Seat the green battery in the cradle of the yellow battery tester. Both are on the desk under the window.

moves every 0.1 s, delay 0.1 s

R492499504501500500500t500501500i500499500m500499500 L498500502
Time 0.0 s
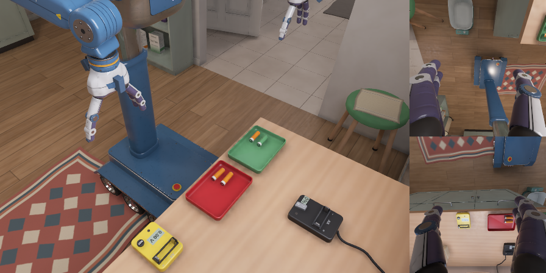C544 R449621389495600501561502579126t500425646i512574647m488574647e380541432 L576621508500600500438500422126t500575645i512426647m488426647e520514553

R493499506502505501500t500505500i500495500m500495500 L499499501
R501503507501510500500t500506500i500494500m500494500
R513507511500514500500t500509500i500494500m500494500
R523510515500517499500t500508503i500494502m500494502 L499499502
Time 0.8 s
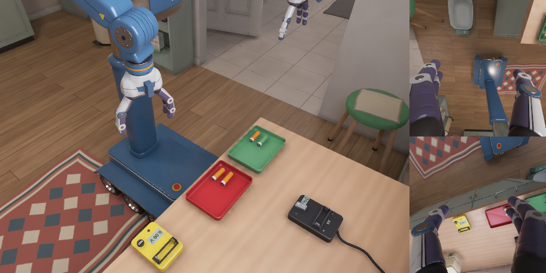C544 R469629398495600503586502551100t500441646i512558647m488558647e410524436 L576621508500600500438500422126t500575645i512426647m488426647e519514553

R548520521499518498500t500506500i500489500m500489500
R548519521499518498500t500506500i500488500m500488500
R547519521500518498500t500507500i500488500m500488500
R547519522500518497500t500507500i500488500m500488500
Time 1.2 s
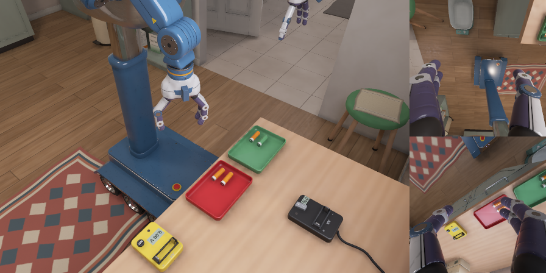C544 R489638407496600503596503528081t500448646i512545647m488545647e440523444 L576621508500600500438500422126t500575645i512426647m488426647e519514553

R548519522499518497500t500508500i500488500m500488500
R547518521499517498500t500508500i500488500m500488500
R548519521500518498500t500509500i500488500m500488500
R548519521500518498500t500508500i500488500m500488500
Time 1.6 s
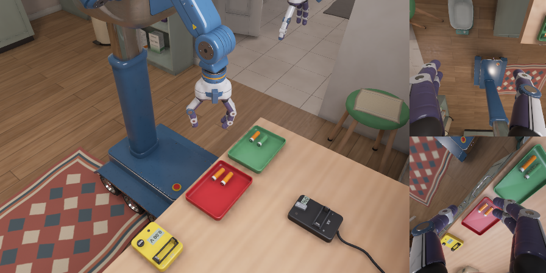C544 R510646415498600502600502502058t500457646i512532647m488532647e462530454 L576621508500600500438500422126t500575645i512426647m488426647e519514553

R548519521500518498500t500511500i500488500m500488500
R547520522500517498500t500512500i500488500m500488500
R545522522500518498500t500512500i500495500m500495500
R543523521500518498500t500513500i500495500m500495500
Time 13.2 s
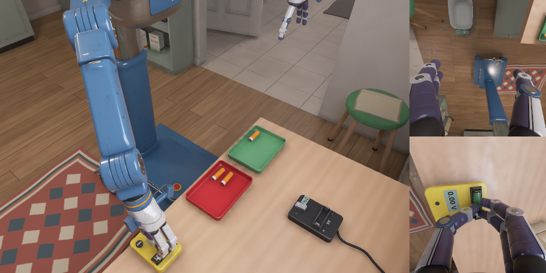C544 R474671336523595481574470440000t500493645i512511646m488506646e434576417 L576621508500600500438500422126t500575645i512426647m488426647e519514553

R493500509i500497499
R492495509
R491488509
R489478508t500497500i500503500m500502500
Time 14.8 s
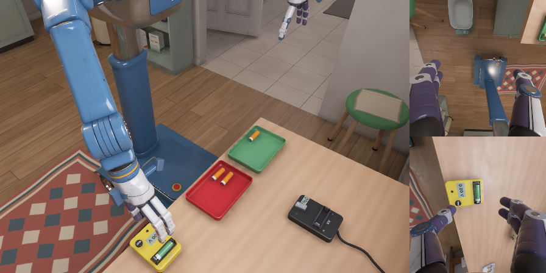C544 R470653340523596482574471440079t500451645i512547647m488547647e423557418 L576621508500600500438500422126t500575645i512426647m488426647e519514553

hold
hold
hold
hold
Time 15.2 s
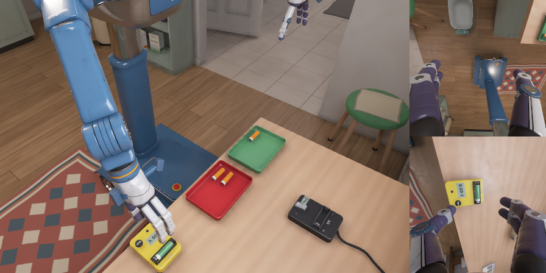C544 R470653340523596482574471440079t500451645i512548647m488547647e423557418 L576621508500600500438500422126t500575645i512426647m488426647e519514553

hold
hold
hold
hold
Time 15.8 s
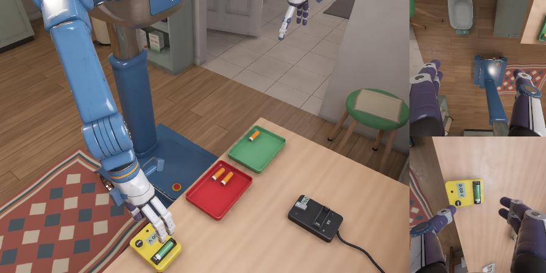C544 R470653340523596482574471440079t500451645i512548647m488547647e423557418 L576621508500600500438500422126t500575645i512426647m488426647e520514553

done
